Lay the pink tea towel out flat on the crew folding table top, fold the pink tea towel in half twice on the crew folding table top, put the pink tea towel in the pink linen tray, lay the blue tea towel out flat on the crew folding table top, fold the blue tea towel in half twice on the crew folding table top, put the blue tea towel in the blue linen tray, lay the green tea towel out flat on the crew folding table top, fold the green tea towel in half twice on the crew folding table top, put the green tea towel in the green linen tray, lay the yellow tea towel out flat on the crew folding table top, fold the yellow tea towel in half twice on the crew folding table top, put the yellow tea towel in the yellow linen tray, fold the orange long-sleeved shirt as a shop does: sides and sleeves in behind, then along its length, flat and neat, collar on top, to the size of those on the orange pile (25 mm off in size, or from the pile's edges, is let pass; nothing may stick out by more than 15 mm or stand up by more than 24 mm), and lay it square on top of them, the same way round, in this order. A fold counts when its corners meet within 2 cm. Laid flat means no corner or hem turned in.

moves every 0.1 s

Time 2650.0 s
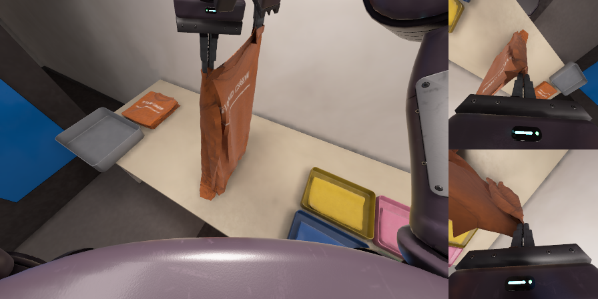C555 R524547398505592540469463588002e538501296 L490547342488599508402489483002e449480270 E500555

B511520500
B515528501
B520535500
B523542500
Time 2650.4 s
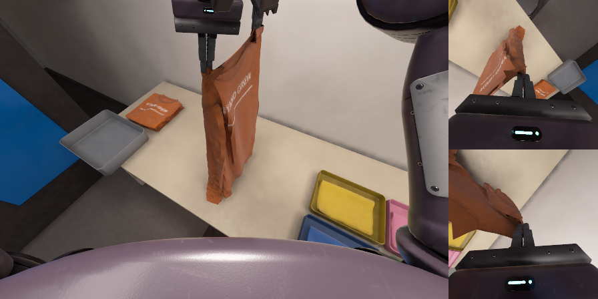C555 R523547398505592540469463588002e537502297 L489547342488599508402489483002e448480270 E500555

B526547500
B529553503
B531555500
B532557499
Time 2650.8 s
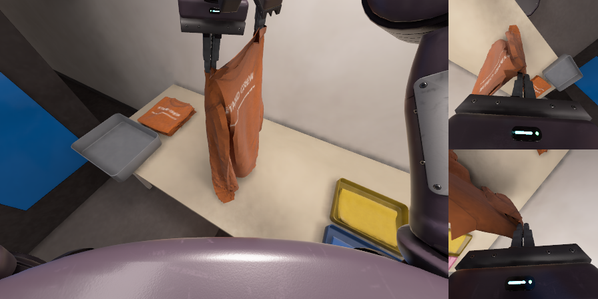C555 R526546399505591540469463588002e542502299 L492547343488599508402490483002e455481273 E500555

B533559499
B534561499
B534562499
B534561500
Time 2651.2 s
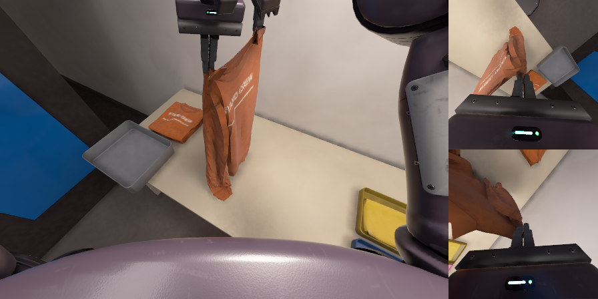C555 R525548399505592540469463588002e534503301 L490548343488599508402489483002e447482275 E500555

B531557501
B529552499
B527548498
B524543500
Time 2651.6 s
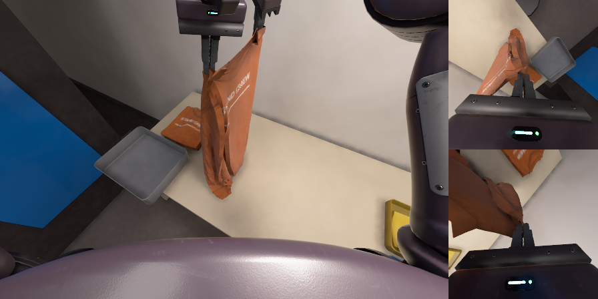C555 R525548398505592540470464588002e537502296 L491548342488599507402489483002e447481270 E500555

L492499494500500499500 B521538501
L495501497 B518534503
B515528502
B510519500
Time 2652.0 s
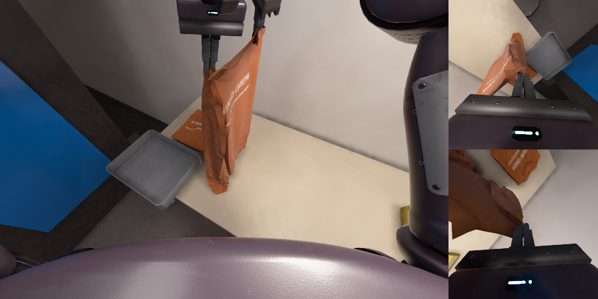C555 R526547399506591540469463588002e544503300 L492547343489599508402491483002e455482274 E500555

B506509499
hold
hold
hold
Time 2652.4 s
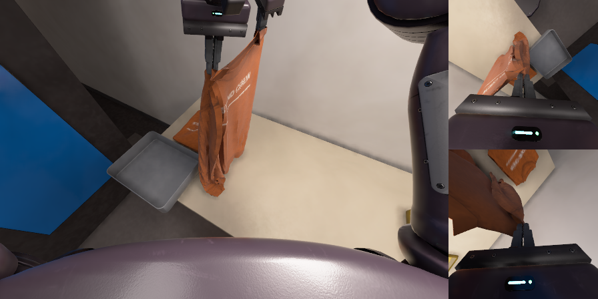C555 R527548399505592540470463588002e542503298 L493548343488599507402489483002e454482272 E500555

R494500499
hold
hold
hold
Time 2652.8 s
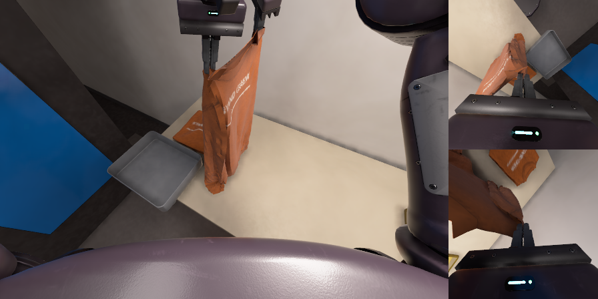C555 R526548399505592540469463588002e541504300 L491548343489599507402490483002e453482274 E500555

hold
hold
hold
R498502500 L498502500
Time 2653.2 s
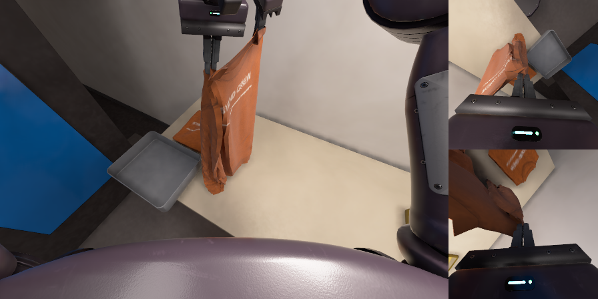C555 R526547399505591540469463588002e541503299 L492548343488599507402490483002e453482273 E500555

hold
hold
hold
hold
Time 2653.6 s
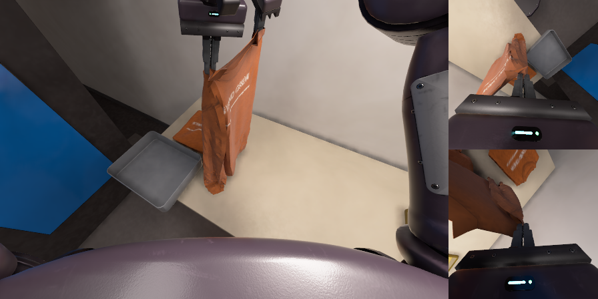C555 R526548399505592540469463588002e541504299 L492548343488599507402490483002e453482273 E500555

hold
hold
hold
hold
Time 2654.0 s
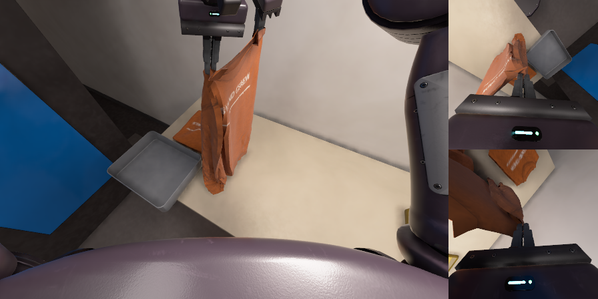C555 R526548399505591540469463588002e541503299 L492548343488599507402490483002e453482273 E500555

hold
hold
L498501501
hold
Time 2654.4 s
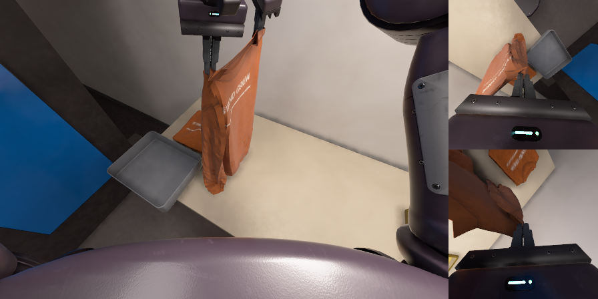C555 R526548399505592540469463588002e541503299 L492548343488599507402490483002e453482273 E500555

hold
hold
hold
hold
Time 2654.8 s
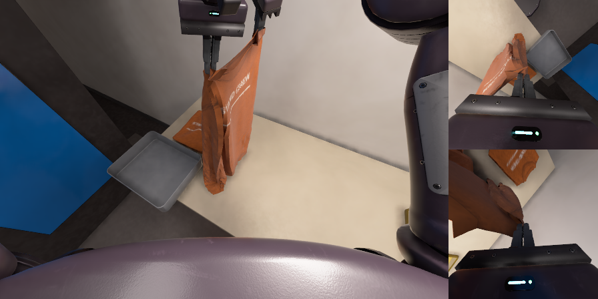C555 R526548399505591540469463588002e541503299 L492548343488599507402490483002e453482273 E500555

hold
hold
hold
hold
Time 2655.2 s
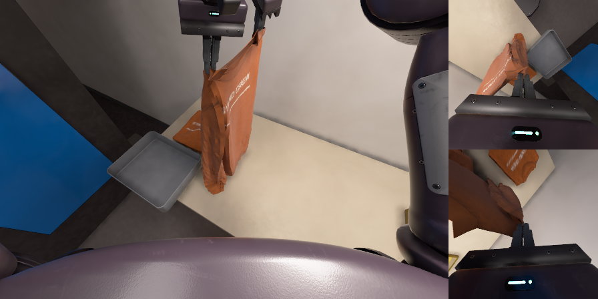C555 R526548399505591540469463588002e541503299 L492548343488599507402490483002e453482273 E500555

hold
hold
hold
hold
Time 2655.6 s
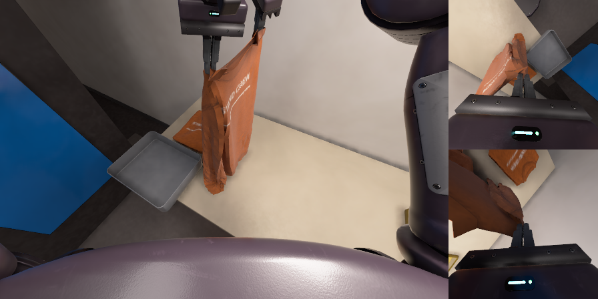C555 R526548399505591540469463588002e541503299 L492548343488599507402490483002e453482273 E500555

hold
R499504502 L499504500
R500507502 L500508500
R502514501 L501515499
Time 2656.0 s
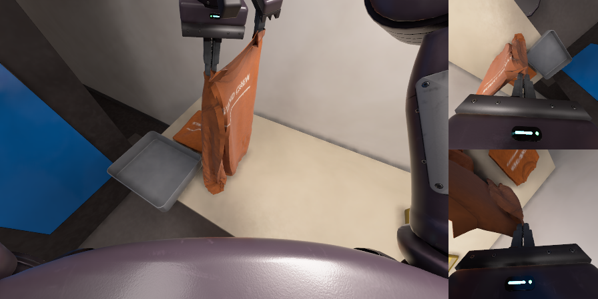C555 R526549399505591540469463588002e542503299 L492549343488599507402490483002e453482274 E500555

R503520500 L502521499
R504524498 L504525498
R504526497 L505526498
R504527497e526503504 L504526497
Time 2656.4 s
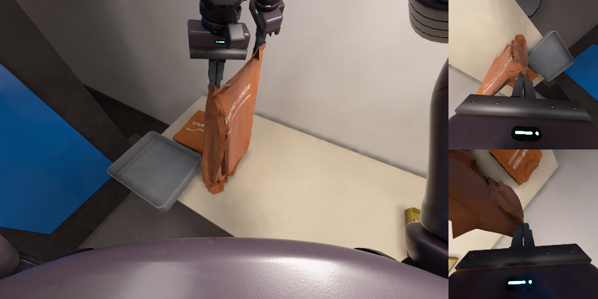C555 R528559398505591540469463588002e551502299 L494559342488599507402489483002e449485279 E500555

R504526498e524506505 L503525497
R504524499 L503525498
R503522499 L503523499
R502517500 L502517499
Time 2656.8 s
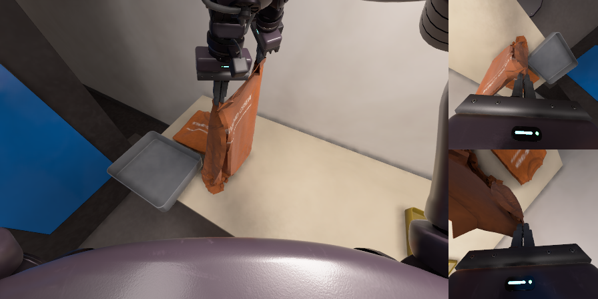C555 R531569396505591540469463588002e558505302 L496569340488599507402490483002e447488283 E500555

R500510500 L501510499
R499505500 L499505500
R499502501
hold
